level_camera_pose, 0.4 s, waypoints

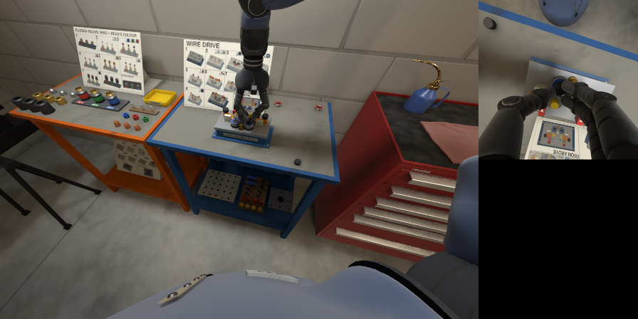R 41 409 560, 0 100 0, -100 0 4, 9, tips 0 -16 176, 15 15 178, -15 16 178. Base. Camera 535, 0 77 63, 100 0 0
R510602390500600500400500504009t500500500i500500500m500500500 B500500500

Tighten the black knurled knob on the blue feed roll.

R510602390500600500427500432010i500499499
